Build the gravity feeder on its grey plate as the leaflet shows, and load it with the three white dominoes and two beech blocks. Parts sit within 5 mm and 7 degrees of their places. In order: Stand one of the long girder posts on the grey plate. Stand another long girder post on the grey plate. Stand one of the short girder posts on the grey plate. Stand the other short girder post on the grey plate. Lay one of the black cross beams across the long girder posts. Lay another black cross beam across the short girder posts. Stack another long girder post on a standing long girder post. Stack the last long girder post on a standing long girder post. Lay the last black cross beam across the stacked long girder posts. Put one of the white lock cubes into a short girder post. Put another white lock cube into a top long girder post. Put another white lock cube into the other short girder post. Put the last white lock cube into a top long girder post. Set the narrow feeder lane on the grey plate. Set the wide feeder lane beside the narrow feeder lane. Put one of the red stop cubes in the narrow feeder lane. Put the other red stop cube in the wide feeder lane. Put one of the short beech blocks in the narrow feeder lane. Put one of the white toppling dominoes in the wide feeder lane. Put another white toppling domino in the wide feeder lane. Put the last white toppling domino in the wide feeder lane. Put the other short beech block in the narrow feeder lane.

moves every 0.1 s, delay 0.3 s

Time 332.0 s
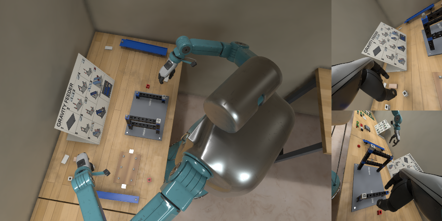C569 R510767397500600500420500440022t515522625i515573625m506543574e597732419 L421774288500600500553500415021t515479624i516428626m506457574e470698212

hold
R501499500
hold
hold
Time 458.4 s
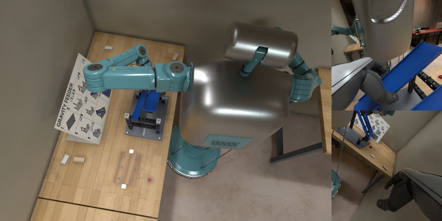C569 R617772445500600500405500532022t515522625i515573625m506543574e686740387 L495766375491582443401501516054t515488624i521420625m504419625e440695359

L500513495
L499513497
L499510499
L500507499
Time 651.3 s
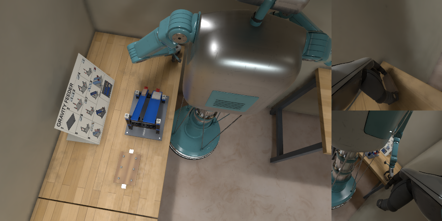C569 R623746452500600500400500500022t515522625i515573625m506543574e697709406 L529821472500600501452501412036t515488625i515417626m506456571e475727412

L501492499i501507500m500500497
L500489498
L498487497m500500497
L496483494
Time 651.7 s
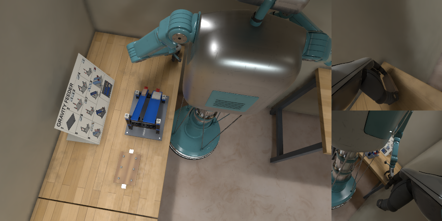C569 R623746453500600500400500500022t515522625i515573625m506543574e697709406 L529819472500600501452501412036t515488624i515417625m506456567e474727412

L495480491
L495478490m500499499
L495479490
L494480487498499501500
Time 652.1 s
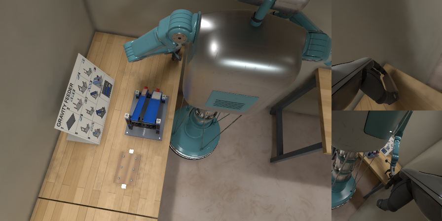C569 R623746453500600500400500500022t515522625i515573625m506543574e697709406 L528814471500600501452501412036t515488624i515417625m506456564e471724411

L491482481496498501500e483481496
L486484476495497501500
L483486473493496502500
L481486472492496502500
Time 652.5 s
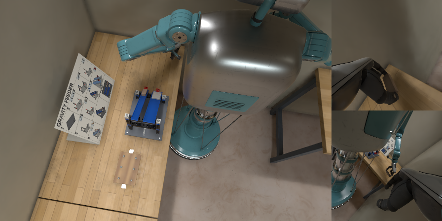C569 R623746453500600500400500500022t515522625i515573625m506543574e697709406 L526805466500600500452500412037t515488624i515417625m506455563e464718408

L480486472492496502500
L480487471492496502500
L481488469492496503500
L481487470492496503500
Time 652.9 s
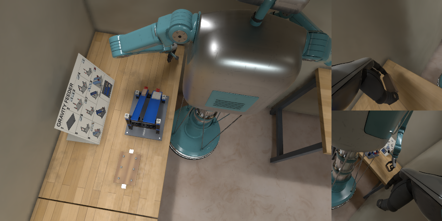C569 R623746452500600500400500500022t515522625i515573625m506543574e697709406 L519798455497600491457491410037t515488624i515417625m506455563e456709406

L482485470492496502500
L483486470492495502500
L483488470493495502500
L482489471493496502500
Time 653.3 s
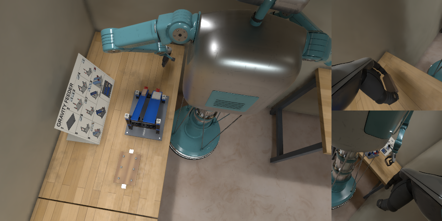C569 R623746452500600500400500500022t515522625i515573625m506543574e697709406 L510793442494598480463479409037t515488624i515417625m506455563e450697405

L481489471492496502500
L480488471492496503500
L480488471492496503500
L481489471493496502500
